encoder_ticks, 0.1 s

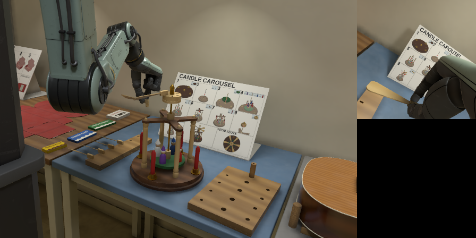R joints -25 3 106 -20 -73 32, 580 178 231, 8 2 -100, 99 -12 8, 0, tips 19 45 148, 22 66 149, 8 53 76, -13 51 67. Torso joints 844. Base. Camera -276 -415 527, 83 44 -34, 49 -87 7
1762,2083,3253,1818,1223,2417,0,19,45,148,22,66,149,8,53,76,-13,51,67,844,0,0,2048

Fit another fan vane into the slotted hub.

1815,2060,3370,1868,1147,2328,1,21,57,143,24,53,144,8,53,76,-13,51,68,844,0,0,2048
